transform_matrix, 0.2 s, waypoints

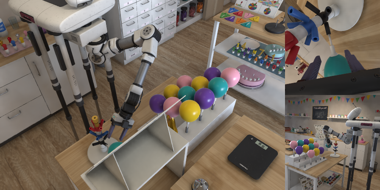R 624 -298 963, -3 -68 -74, 47 64 -61, 63. Base. Camera 1250 -767 2004, -47 54 -70, 78 63 -5
matrix: -0.880 0.473 -0.031 0.624 0.368 0.639 -0.675 -0.298 -0.299 -0.606 -0.737 0.963; gripper: 0.063
base: 0.000 0.000 0.000

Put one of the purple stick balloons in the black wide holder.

matrix: -0.811 0.584 -0.043 0.630 0.478 0.618 -0.624 -0.255 -0.338 -0.527 -0.780 0.988; gripper: 0.096
